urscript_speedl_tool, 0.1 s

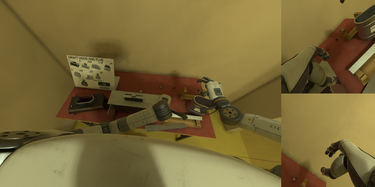R 362 460 346, -3 71 70, -3 -70 71, 41, tips 15 19 124, 24 75 126, 6 74 125, -10 40 66, -21 40 59. L 157 574 268, 5 99 10, -38 11 -92, 60, tips 15 -9 124, 24 -84 125, 7 -85 125, -10 -40 66, -22 -39 60. Base. Camera 777, 0 84 53, 100 0 0

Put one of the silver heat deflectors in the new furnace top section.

speedl(in_tool([0.000, 0.000, 0.000, 0.00, 0.00, 0.00]), a=5) # right
rq_move(146) # right
set_thumb([0.000, 0.000, 0.000]) # right
set_index([0.000, 0.000, 0.000]) # right
set_middle([0.000, 0.000, 0.000]) # right
set_ring([0.000, 0.000, 0.000]) # right
set_little([0.000, 0.000, 0.000]) # right
speedl(in_tool([0.062, 0.146, 0.171, -0.13, -0.08, -0.70]), a=5) # left
rq_move(94) # left
set_thumb([0.000, 0.000, 0.000]) # left
set_index([0.000, 0.000, 0.000]) # left
set_middle([0.000, 0.000, 0.000]) # left
set_ring([0.000, 0.000, 0.000]) # left
set_little([0.000, 0.000, 0.000]) # left
set_base([0.000, 0.000, 0.00])
